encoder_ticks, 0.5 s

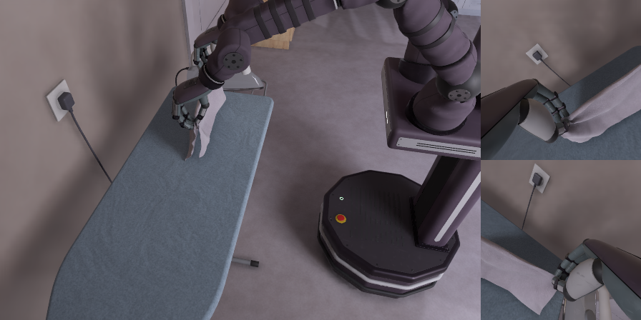R joints -39 66 -7 54 -44 44 56, 760 166 1015, 3 0 -100, 100 3 3, 0, tips 17 41 138, 18 53 142, 5 45 139, -12 42 136, -27 45 121. L joints -7 37 -25 76 2 27 -10, 735 397 1007, 3 0 -100, -99 -10 -3, 0, tips 16 -37 138, 22 -51 140, 4 -47 139, -13 -46 136, -28 -48 121. Torso joints 530. Camera 437 1115 1622, 16 -69 -71, -97 -22 -1
1607,2800,1970,2665,1548,2553,2691,0,17,41,138,18,53,142,5,45,139,-12,42,136,-27,45,121,1972,2473,1769,2910,2068,2350,1931,0,16,-37,138,22,-51,140,4,-47,139,-13,-46,136,-28,-48,121,530

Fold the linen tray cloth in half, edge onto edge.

1610,2770,1983,2656,1553,2573,2654,0,19,69,124,18,30,131,4,38,135,-12,43,136,-27,46,121,1941,2449,1755,2904,2054,2371,1949,0,17,-51,133,20,-42,136,4,-46,138,-13,-45,136,-28,-49,121,530
